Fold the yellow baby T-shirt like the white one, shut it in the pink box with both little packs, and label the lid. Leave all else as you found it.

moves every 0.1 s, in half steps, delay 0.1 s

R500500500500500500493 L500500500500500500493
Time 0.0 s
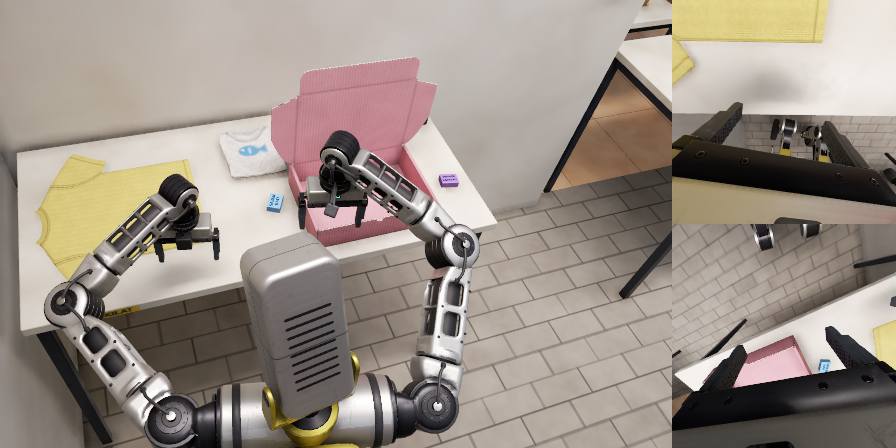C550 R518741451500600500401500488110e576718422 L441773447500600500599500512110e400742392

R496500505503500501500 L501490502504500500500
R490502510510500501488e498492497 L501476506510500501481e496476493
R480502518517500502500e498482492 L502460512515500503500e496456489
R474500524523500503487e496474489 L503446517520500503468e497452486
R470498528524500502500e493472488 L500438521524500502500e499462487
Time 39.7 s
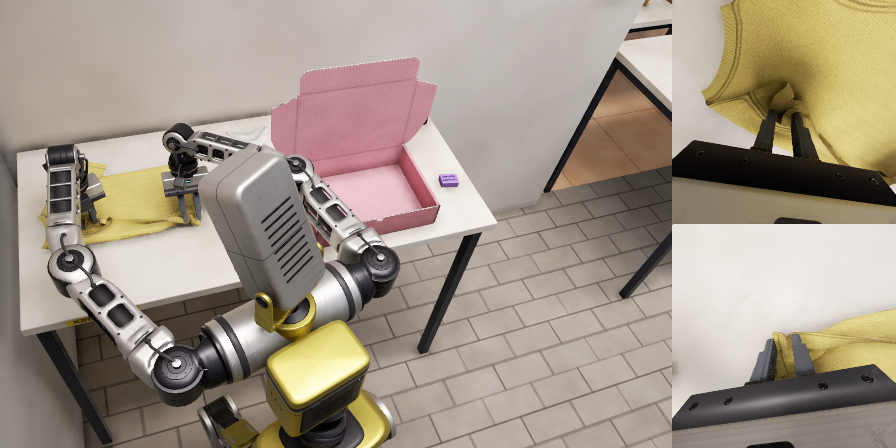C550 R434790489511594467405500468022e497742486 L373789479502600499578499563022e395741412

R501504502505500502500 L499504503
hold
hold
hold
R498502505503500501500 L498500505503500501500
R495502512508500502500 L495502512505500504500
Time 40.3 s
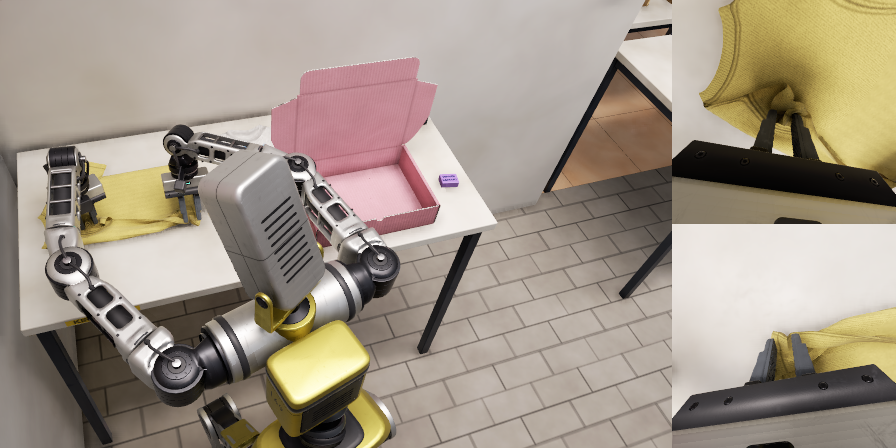C550 R434790489510595470405500468022e499741487 L372790480501600500578499563022e394741411

R494502517512500505500 L494502517508500507500
R493502520514500504500 L492502523509500508500
R493502520515500506500 L490502524510500510500
R491502521515500506500 L491502526510500510500
R494502517512500505500 L493502520508500507500
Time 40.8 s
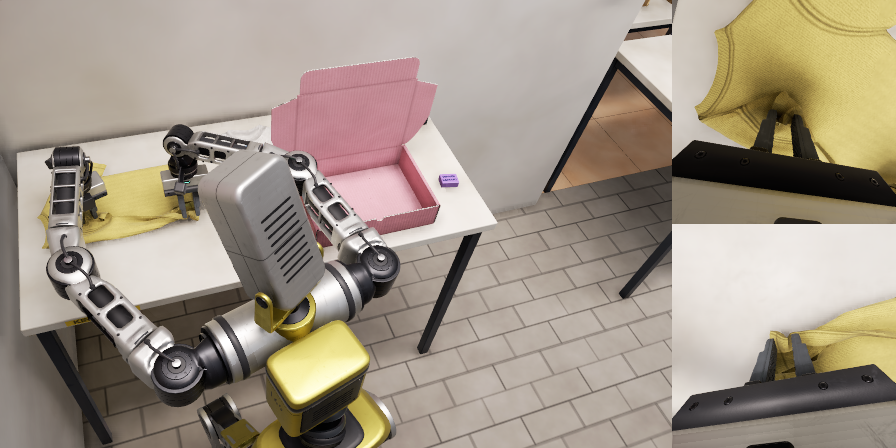C550 R433791494506598482405500468022e499740487 L371790485493599508578500563022e394742412

R495502512508500502500 L496502514506500503500
L497500506
R499500503
hold
hold
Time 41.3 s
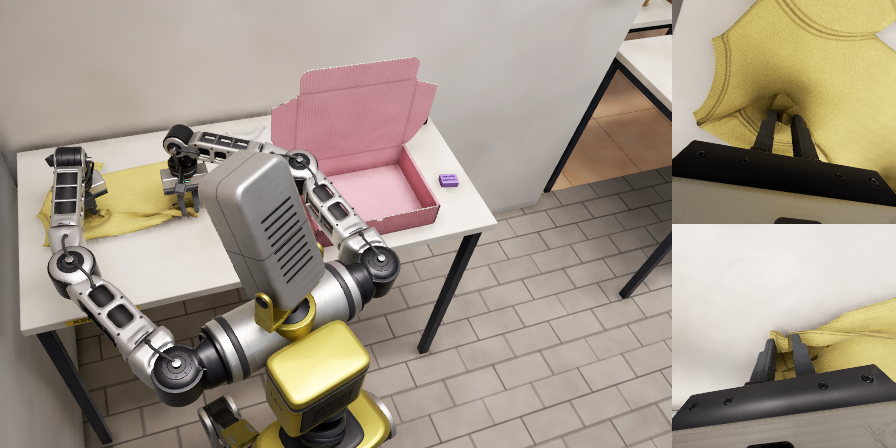C550 R432791496505599486405500468022e500739487 L370790488491599512578499563022e395742412

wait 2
R499488503505500502504 L498490505504500502504
R498474505512500505500 L496478509506500506500
R499462507518500508497 L495464512509500508500
R498454505523500508500 L496456514512500509497
R498452504526500509500 L498452513512500509500
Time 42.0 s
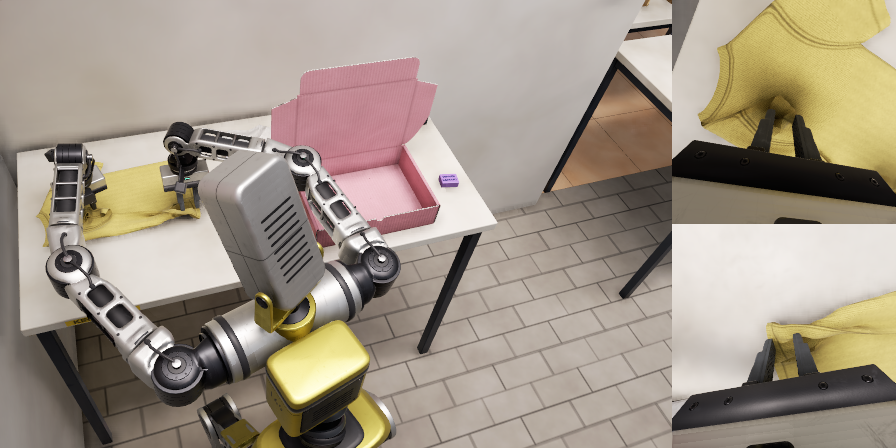C550 R432786497501600494405500468023e502735488 L369786489487598516578500563026e394740411

R501454502526500509500e522456502 L500452509512500509500
R501458502524500510500 L501452506510500510500
R500458500524500510500 L503452505509500508500
R499466498520500507504 L500462504508500507500
R500476500514500504500 L499474503507500505504
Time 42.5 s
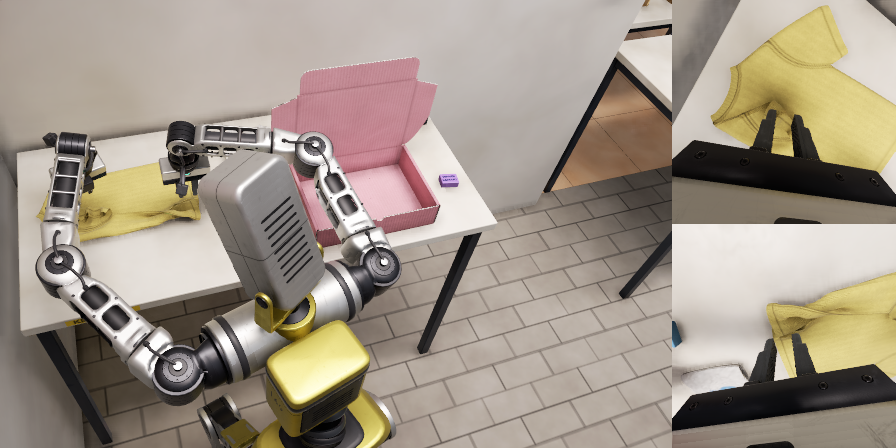C550 R431774498493598518405499468023e507725489 L369773492479594526578500563023e392734407

R498490501505500502497 L499488503
hold
R500500500500500500500 L500500500500500500497
R500500500
hold
